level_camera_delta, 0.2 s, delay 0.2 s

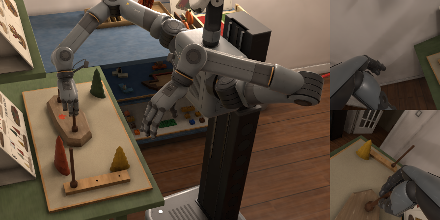R -303 1155 1527, 1 100 1, 24 0 -97, 0, tips 16 36 123, 24 55 124, 6 51 123, -14 42 56. L 32 880 1132, 0 100 0, 72 0 69, 96, tips 17 13 122, 29 -106 123, 6 -107 125, -18 -107 121. Camera 1297, 3 59 80, 100 -5 0

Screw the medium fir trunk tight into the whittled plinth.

R500500500499531500499t504518493i499489496m500495498r500500500 L500500500
